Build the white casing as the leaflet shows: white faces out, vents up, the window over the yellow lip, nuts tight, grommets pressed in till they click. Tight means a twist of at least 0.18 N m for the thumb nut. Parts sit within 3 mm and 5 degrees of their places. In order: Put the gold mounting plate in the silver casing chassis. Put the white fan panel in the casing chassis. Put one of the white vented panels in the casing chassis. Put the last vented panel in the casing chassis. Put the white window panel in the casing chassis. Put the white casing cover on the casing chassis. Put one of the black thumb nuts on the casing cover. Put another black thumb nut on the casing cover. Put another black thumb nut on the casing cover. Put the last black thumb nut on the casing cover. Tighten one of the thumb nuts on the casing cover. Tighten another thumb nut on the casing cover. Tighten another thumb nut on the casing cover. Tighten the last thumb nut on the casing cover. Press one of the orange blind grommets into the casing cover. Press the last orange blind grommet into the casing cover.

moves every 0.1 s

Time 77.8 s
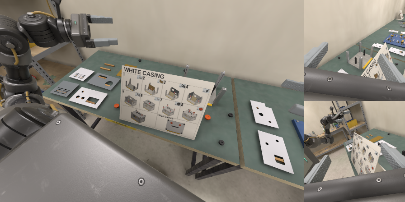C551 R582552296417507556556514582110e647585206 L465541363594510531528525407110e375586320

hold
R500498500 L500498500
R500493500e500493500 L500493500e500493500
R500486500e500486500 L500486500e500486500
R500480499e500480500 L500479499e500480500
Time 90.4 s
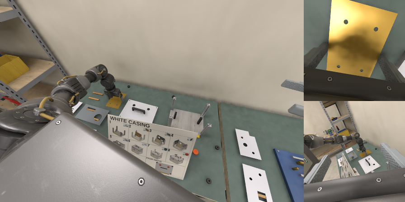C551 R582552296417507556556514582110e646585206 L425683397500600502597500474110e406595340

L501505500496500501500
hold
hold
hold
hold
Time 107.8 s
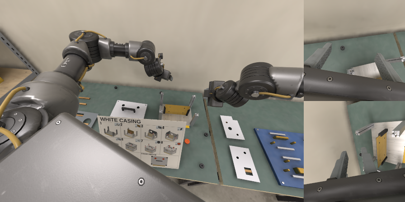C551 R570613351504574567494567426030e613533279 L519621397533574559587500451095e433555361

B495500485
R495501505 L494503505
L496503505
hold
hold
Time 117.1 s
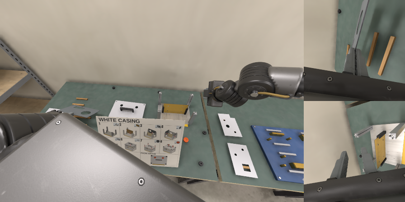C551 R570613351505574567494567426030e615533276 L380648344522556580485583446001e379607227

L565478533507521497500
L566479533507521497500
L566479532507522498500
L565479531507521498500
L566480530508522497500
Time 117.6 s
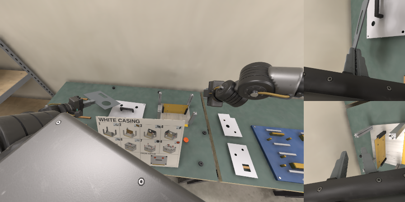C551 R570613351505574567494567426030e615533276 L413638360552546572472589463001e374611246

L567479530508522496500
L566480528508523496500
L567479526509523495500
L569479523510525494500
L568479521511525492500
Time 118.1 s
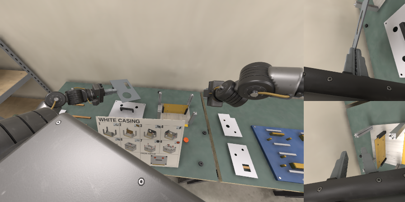C551 R570613351505574567494567426030e615533276 L447628373581531550469595490001e375614276

L568479518511526491500
L570478516512527490500
L570479513513528489500
L570479511513529487500
L566481509512528487500
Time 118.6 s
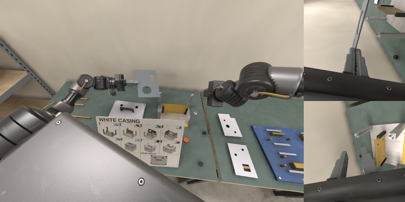C551 R570613351505574567494567426030e615533276 L482618380599507509491597520001e389613310

L562481507512526488500
L558483505512524492500
L555484503512523495500
L552485503512521499500
L552486501513519503500
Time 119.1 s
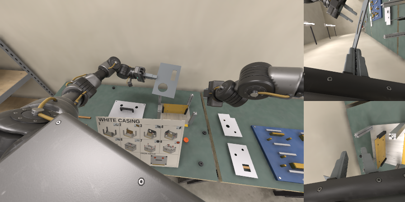C551 R570613351505574567494567426030e615533276 L509611382595500469513591539001e416598343

L552487500514518507500
L553488498516517513500
L555487497518516520500e564430525
L554488495521515524500
L548491495523514527500
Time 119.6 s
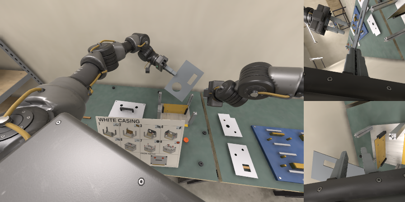C551 R570613351505574567494567426030e615533276 L536605381577538449502578562001e449565359

L539495497525514527500
L528498499525514526500
L518501501526514526500
L507505502526513525500
L498508503526514524500
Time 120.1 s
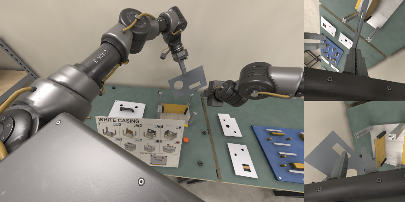C551 R570613351505574567494567426030e614533276 L546605382537585463493542591001e483539352

L492510504527515524500
L490511504526514523500
L490510504524513521500
L492514503519511518500
L496522501512507512500
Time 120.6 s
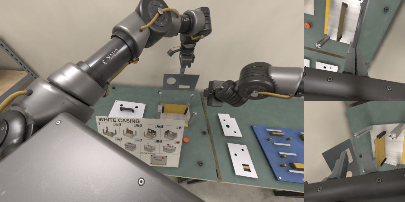C551 R570613351505574567494567426030e614533276 L542610385499600498507502600001e497529342

L498525499505503507500
L498516500
L499505500
L500501499500500500500
L500500498
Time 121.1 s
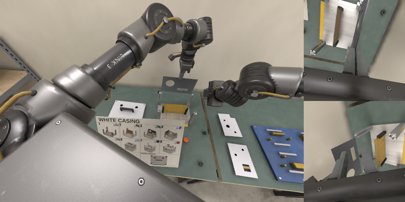C551 R570613351505574567494567426030e615533276 L542615385495600500508500600001e500533340

hold
L499499498
L498499498501501499500
L498501498
L498503499
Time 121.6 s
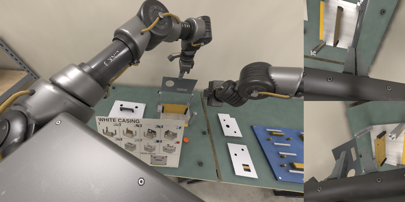C551 R570613351505574567494567426030e615533276 L542616384496600501509499600001e498532342

L499505499
L500506499
L501506499
hold
L500500499500501500500
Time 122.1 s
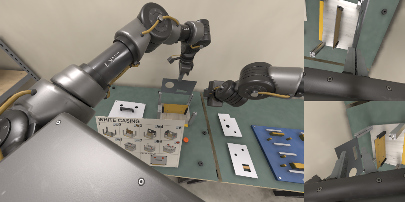C551 R570613351505574567494567426030e614533276 L541618384496600501509499600001e497534342

L499499499
L500500499500501499500
L501501499
L502503500
L502503500499499500500
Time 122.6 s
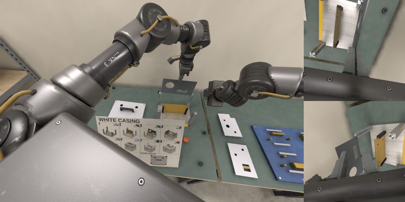C551 R570613351505574567494567426030e615533276 L542619384497600501510499599001e497534343

L502503500
L501502499
L500501498500499499500
L500500498
L500500499500499499500
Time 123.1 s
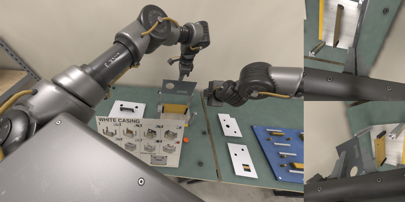C551 R570613351505574567494567426030e615533276 L542620383497600501508500600001e497535343

L500502500500500499500
L499504501500501499500
L498505501
L498505500500500498500
L498504500500500498500
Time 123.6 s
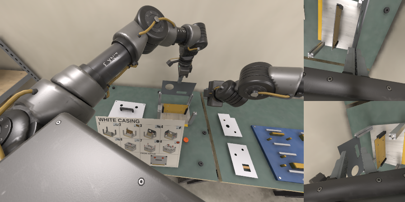C551 R570613351505574567494567426030e614533276 L541622384499600501509499600001e495536344

L498502500499500498500
L498501500
L499500500500500499500
hold
hold
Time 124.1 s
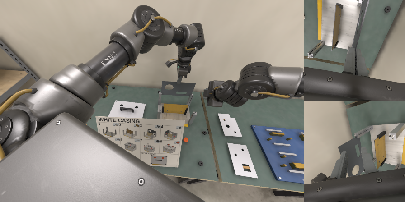C551 R570613351505574567494567426030e615533276 L541623384500600500509500600001e493536346

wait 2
L500512499
L500526500
L500537500
L500538500
L499539499e504534500
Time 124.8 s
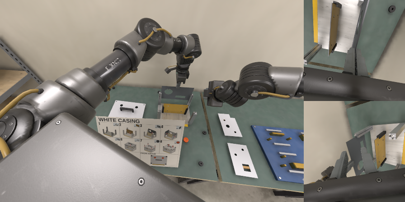C551 R570613351505574567494567426030e615533276 L541635384500600500509500600001e494545346

L499538499e505533498
L499532499e506527497
L500523499e505518496
L500514499
L500509499500500500519
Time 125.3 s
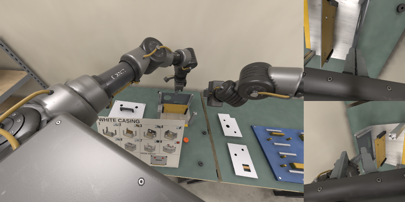C551 R570613351505574567494567426030e615533276 L541650384500600501509499600001e496557345

hold
L500501499
hold
hold
hold
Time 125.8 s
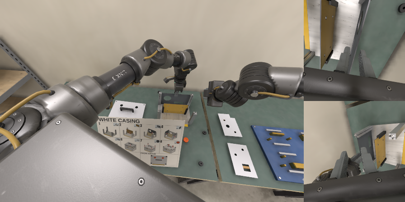C551 R570613351505574567494567426030e615533276 L541651384500600501509499600020e497558345

hold
hold
R511502492499503500500 L500490500
R523504483498507500500 L497479500
R537506474497510501500 L485471503499502501500
R545507468497512501500e524497478 L470471506499504503500
